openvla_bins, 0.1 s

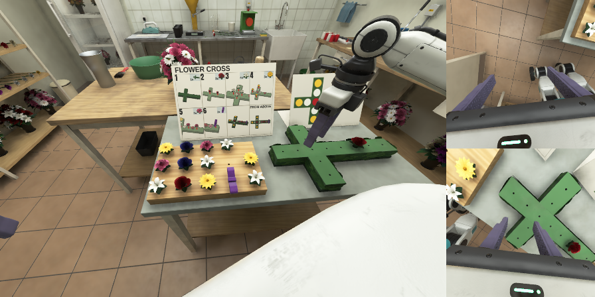R 292 -34 471, 1 69 73, 79 -45 42, 62. L -401 145 209, 0 69 72, 90 -32 30, 128. Base. Head -26 46. Camera 427, 0 -69 -73

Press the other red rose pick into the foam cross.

111 132 126 128 126 126 124 128 128 128 128 128 128 255 128 128 128 128 128
